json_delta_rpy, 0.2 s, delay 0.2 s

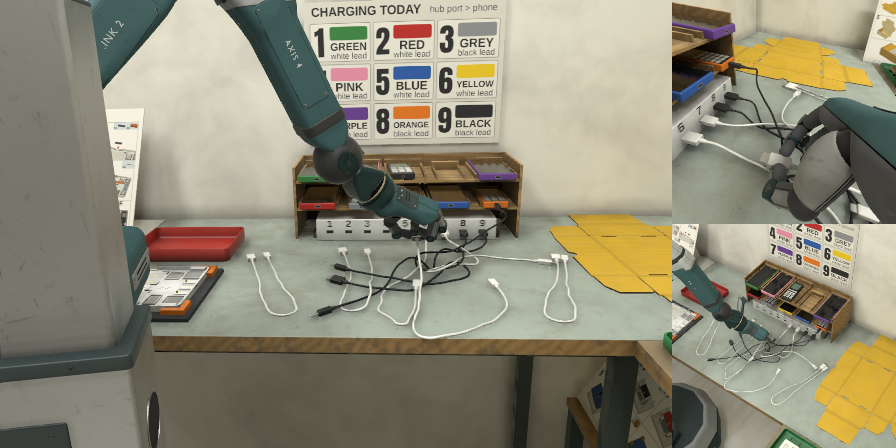R 245 -537 866, 51 -19 -84, -35 -94 0, 5, tips 19 32 107, 19 59 109, 6 45 62. Base. Camera -654 -263 1178, 95 -14 -29, -15 -99 -3

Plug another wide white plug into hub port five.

{"arm": {"grip": 0.00}}
